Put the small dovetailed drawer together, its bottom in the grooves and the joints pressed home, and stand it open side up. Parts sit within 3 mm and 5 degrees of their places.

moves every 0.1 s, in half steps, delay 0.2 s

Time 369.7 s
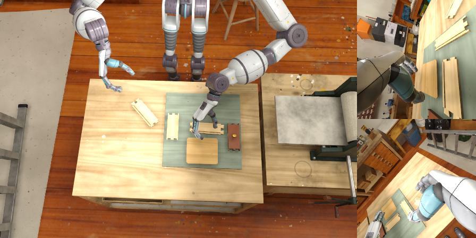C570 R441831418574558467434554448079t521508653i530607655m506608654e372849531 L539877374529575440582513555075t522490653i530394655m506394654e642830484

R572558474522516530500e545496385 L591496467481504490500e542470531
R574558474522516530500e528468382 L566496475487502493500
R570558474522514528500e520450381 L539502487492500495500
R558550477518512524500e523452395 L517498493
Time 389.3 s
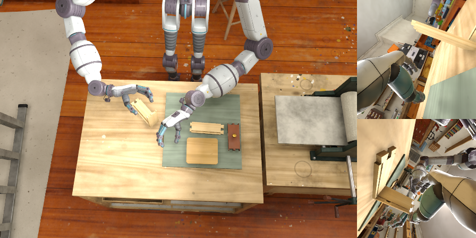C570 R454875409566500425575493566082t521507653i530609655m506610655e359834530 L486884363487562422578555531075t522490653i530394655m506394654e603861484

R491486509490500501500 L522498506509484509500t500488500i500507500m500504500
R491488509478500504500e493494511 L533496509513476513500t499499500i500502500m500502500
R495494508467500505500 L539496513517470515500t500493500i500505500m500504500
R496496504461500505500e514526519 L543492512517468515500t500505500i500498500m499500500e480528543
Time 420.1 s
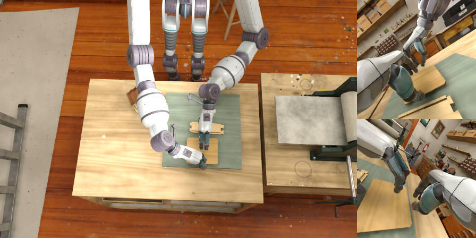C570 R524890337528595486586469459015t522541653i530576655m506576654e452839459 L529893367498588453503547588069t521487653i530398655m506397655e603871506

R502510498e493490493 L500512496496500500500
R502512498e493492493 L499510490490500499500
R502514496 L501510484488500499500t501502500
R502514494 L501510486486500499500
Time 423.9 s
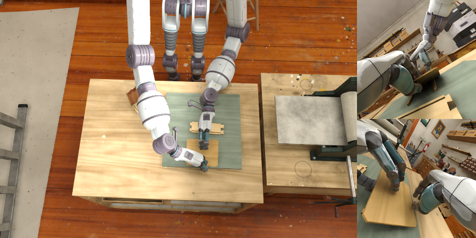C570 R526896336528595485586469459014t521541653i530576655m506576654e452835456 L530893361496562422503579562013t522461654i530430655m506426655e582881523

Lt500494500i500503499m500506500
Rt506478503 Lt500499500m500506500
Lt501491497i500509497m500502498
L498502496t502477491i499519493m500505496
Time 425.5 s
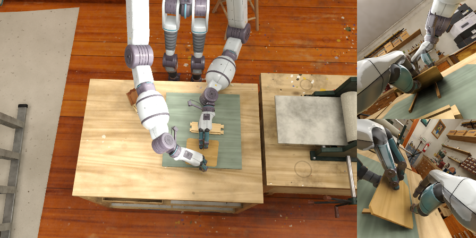C570 R524894336527595486586469459029t525526655i530576655m506576654e450836456 L529887359496562422503578562000t521453653i530436655m507435653e587879519

R483466493t496515499 L500448500510502499500e549474462
R484474495t495516498 L500462502508500499500e536480471
R488484495t496513498 L498484502e517490485
R492494497 L500502502e506498498
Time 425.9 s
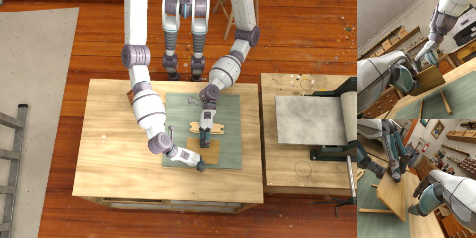C570 R521886334527595486586469459025t524531655i530576655m506576654e446833455 L529876358497567426503574567000t521453653i530436655m507434654e597874511

hold
hold
hold
hold
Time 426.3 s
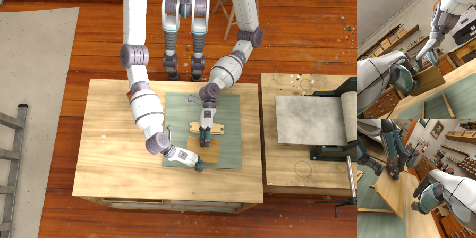C570 R519884334528595486586469459015t522540654i530576655m506576654e446833455 L529875359497568427503573568000t521453653i530436655m507434654e598874510

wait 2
R500506502 L500506502
L500506504
Lt507464482i498529485
hold
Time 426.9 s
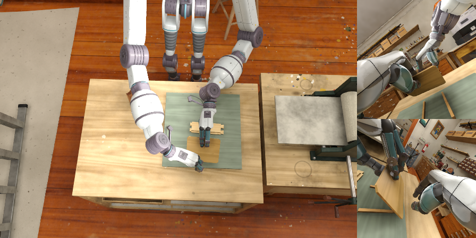C570 R519885334528595486586469459015t522540654i530576655m506576654e446833455 L530876359497568427503573568000t521453653i530436655m507434654e597874511

hold
R496492502502500498500 Lt506466485i498527487m500509496
R485482507502502496500 L500500500t505472489i498523490m500507497
R459470515505502492500 L498484500502502500500t504479492i499518492m500505498
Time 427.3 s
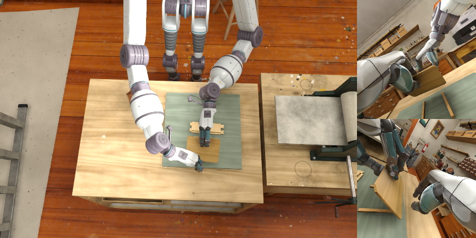C570 R519884334528595487586469459015t522540654i530576655m506576654e445833455 L530876359497568427503573568000t521453652i530436655m506433654e597874511

R432470527507504489500 L494464503t504483494i499516493m500503498
R411472535509504485500 L481436509508506497500t503485495i497513494m500503498
R400482540511504483500 L464418517517512493500t503487496i495511496
R396484540513504483500e422524542 L444412524521516490500t503489497i497510496e551446416
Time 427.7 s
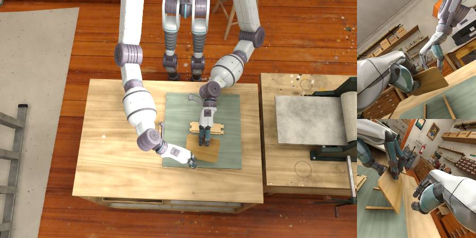C570 R507877339534593489582465455015t522540653i530576655m506576654e434838460 L528869360496570429505572570000t522454653i532437655m506432655e601872507

R398488540513504483500e424520542 L427424532525520488500t504490497
R398490540511506483500 L419430538527522486500i499509497m500503499
R396488540511504483500 L414432541527522486500i499505498
R396486542511504483500 L410434543527522488500t505488497
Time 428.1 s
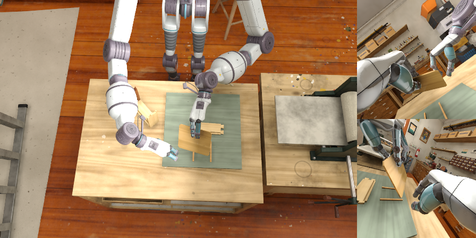C570 R486874348545589495576459449015t522540653i530576655m506576654e418843470 L514852367494581441521559578000t520457654i530440654m506433654e607861489

R398486542513504483500 L408438543529522488500m500502499
R400490542513504483500 L406442543529520488500i500504498
R398488540511504483500 L404446542527520488500e429458410
R398490540511506483500 L400454542527522488500e423456415
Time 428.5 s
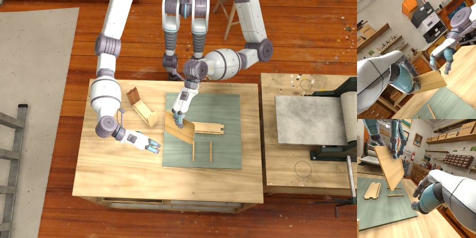C570 R466870357555583500569455443015t522540653i530576655m506576654e406846479 L495840377494591458538541583001t521457654i530439654m506432654e598854471

R398488540513506483500 L400460544527522486500
R400488540513504483500 L398464546527520488500
R398488540511504483500 L396472546527520488500
R398490542511504483500e455494534 L394480546527520488500e411446439
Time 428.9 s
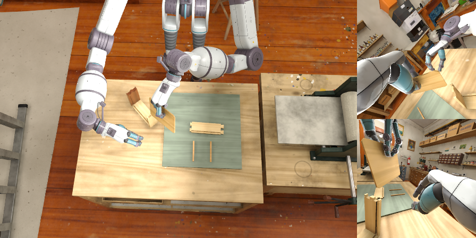C570 R445867366565576504560452436015t522540653i530576655m506576654e397847488 L475832387498597476553521582001t521457654i530439654m506432654e580846456

R400488540511504483500e455490532 L394486548527520488500e438418427
R407488537511504485500 L400494544527520488500e456400424
R419492534509504487500 L410508541525518490500e463404435
R442492525507502491500 L435526529519514493500e477434458
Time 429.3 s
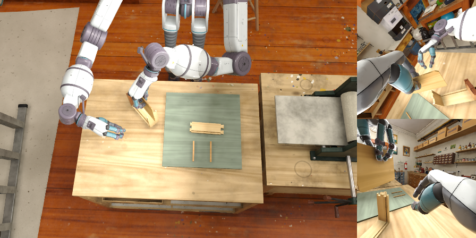C570 R424864374574567507552450431015t522540653i530576655m506576654e388846495 L453829399506600494566500575001t521457654i530439654m506432654e565830442

R465496515504500494500 L463538515512510497500e489474485
L488536505508504501500
R500498500 L498522500
R502498500 L502510498
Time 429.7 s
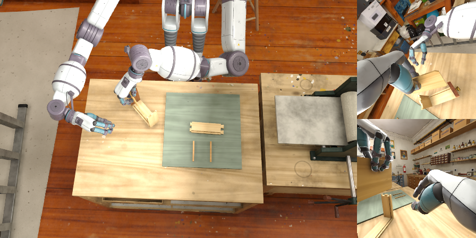C570 R415863378577563508549450429015t522540653i530576655m506576654e385845498 L443835404511599504572490569001t521457654i530439654m506432654e561822436

hold
hold
hold
hold
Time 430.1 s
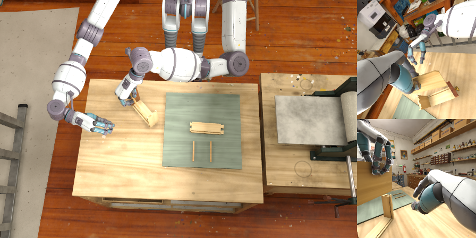C570 R416863378577563509549450429015t522540653i530576655m506576654e385845498 L443836403510599504571490569001t521457654i530439654m506432654e562823437

hold
R502498498
L502498500
R500498498
hold
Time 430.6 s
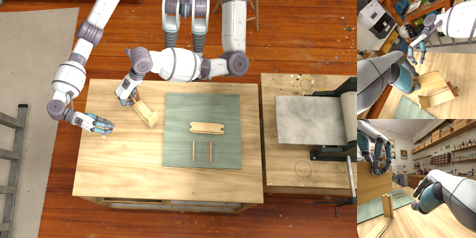C570 R416863378577563509549450429015t522540653i530576655m506576654e385845497 L443836403510599504571490569001t521457654i530439654m506432654e562823437

hold
hold
L498500498502492496500
L496500498502484494500
L494500498502480494500
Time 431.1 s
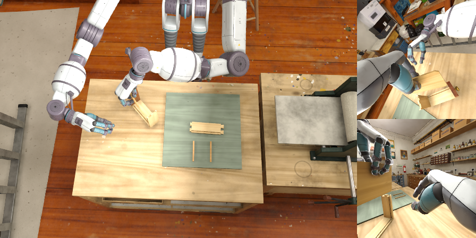C570 R416863378577563509549450429015t522540653i530576655m506576654e385845497 L444836403510599504571490570001t521457654i530439654m506432654e561823437

L494502498502482494500e485480489
L496500500502488496500
hold
hold
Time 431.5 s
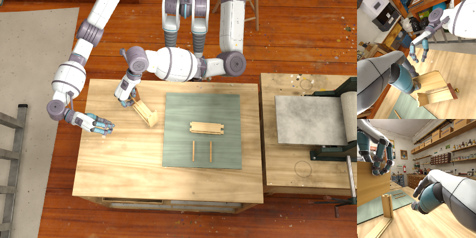C570 R416863378577563509549450429015t522540653i530576655m506576654e385845497 L443836403513599508561485578001t521457654i530439654m506432654e558820435

L502500500i499503499
L502504500
L504520502
L507536507
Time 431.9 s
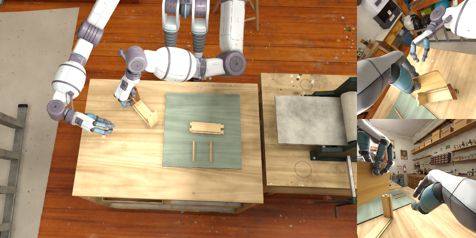C570 R416863378577563509549450429015t522540653i530576655m506576654e385845497 L443836403513599508560485579001t521456654i530439654m506432654e558820435

L507536507
L504526502
L498514498
L494512498
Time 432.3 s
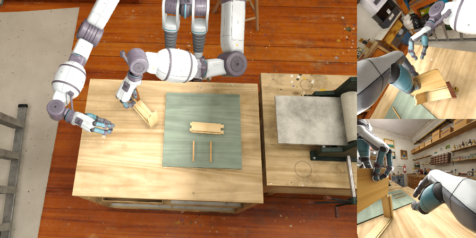C570 R416863378577563509549450429015t522540653i530576655m506576654e385845497 L444843404513599508560485579000t521456653i529438655m506432654e560824437

L492506495e498496498
L494502496
L496500496500498502500
L498500500
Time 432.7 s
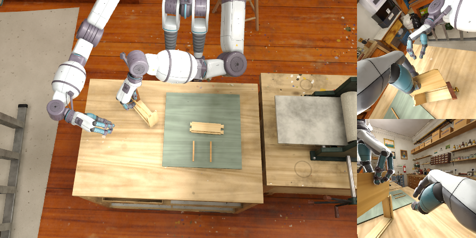C570 R416863378577563509549450429015t522540653i530576655m506576654e385845497 L443845403513599508560485579000t521456653i529438655m506432654e560823437

hold
hold
L500500500
hold
